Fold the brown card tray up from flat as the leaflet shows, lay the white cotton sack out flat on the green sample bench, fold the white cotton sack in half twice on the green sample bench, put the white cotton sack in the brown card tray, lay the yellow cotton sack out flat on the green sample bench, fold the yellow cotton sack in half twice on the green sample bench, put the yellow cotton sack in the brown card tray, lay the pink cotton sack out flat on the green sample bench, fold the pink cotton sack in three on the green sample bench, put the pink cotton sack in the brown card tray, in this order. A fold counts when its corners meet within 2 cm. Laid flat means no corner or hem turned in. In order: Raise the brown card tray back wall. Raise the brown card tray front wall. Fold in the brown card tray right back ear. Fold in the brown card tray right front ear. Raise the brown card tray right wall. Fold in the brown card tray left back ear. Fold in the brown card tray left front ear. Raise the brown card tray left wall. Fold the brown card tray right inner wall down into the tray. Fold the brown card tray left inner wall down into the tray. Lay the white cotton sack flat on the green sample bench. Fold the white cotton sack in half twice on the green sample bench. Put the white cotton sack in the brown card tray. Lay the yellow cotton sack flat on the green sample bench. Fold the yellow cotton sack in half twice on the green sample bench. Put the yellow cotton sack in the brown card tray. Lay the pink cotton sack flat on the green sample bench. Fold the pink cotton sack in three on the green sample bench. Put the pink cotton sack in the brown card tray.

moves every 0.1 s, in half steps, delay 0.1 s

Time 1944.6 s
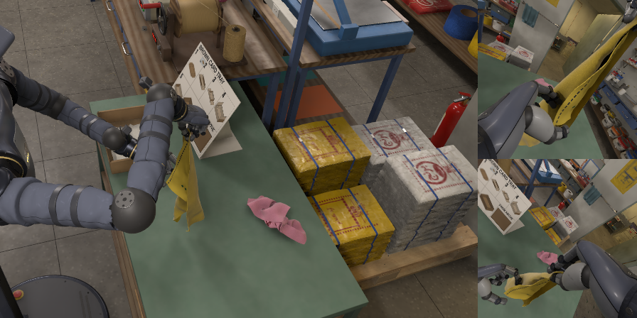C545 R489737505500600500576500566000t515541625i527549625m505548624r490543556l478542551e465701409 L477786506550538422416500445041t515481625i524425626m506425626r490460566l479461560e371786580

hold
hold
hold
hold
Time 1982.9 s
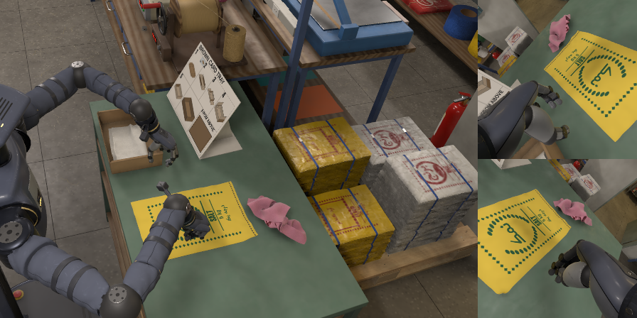C545 R492815474479597491578522558000t515559618i523547624m505539619r490542557l478541552e459762387 L463814551479597492403478490042t515482624i524425626m506424625r490460566l479461559e387769605

R463540519502482495500t504515491m500497498
R447560527504474491500t504516490m500496498e502518504
R438572532503470489500
R434574534503470489500t503514491i495490495m500497497
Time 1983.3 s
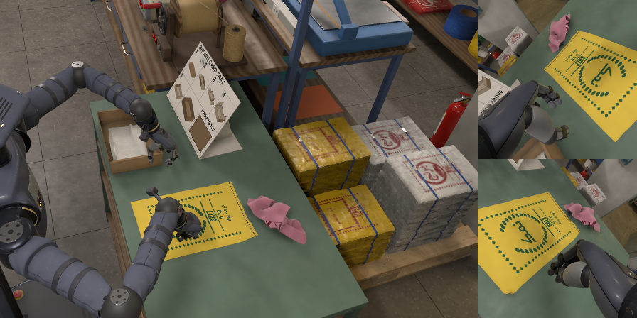C545 R485823478484598491572518567000t516560618i524545623m505540619r490542557l478541552e459764387 L463814551479597492403478490042t515482624i524425626m506424625r490460566l479461559e387769605

R437570530504472491500t503513492i495491496m500497498l501500501
R449566519505478493500t503515491i495490495m500496498r500500501
R465560507504486495500t505517489i496486493m500495497
R478552493501494497500t505515491i497486493m500496498r499500500
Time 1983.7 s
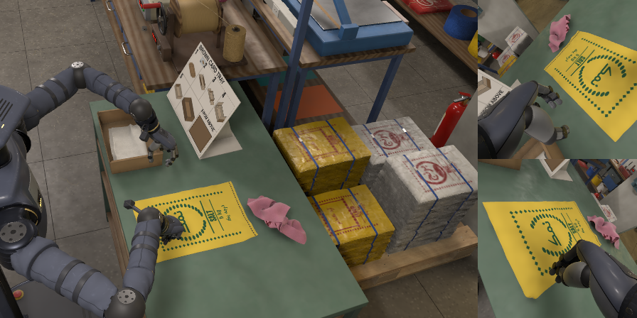C545 R473838484493599491557512581000t514560618i522548624m505539619r490542557l479541552e461772389 L463814552479597492403478490042t515482624i524425626m506424625r490460566l479461559e387770605

R486542485t503510494i496491496m500498499
R489530483t503511493i496490495m500498498
R491518482t503510494i496491495m500498498r501500500
R493508481i495492496m500498499
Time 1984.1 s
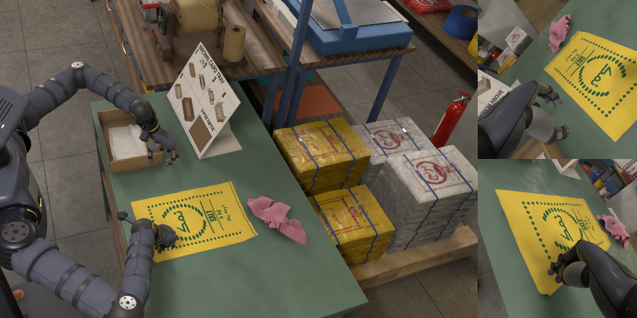C545 R469848482494599491555511583000t516561617i525546624m505540619r489542558l479541553e459777388 L463814551479597492403478490042t515482624i524425626m506424625r490460566l479461559e387770605

R493506481t504514490i495488494m500496497
R493504481t505518487i496485492m499494496r500500499e491494487
R491504482t504515490i496486493m500495497r499500499l500500499
R494504483t504515490i495488493
